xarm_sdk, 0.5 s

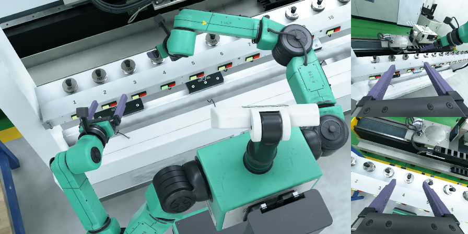R 543 76 1037, 54 11 -84, 20 -98 0, 74. L 389 280 1105, 78 -43 -46, -29 -89 34, 80. Camera -256 279 2338, 40 -11 -91, -34 -94 -3
right.set_servo_cartesian([542.9, 76.0, 1036.5, 179.9, -33.4, 11.5])
right.set_gripper_position(789)
left.set_servo_cartesian([389.1, 279.9, 1105.0, 143.2, -54.9, 13.6])
left.set_gripper_position(850)

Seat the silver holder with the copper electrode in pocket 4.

right.set_servo_cartesian([540.7, 75.8, 1039.3, 179.8, -33.2, 11.5])
right.set_gripper_position(842)
left.set_servo_cartesian([389.6, 280.4, 1104.8, 143.3, -54.9, 13.5])
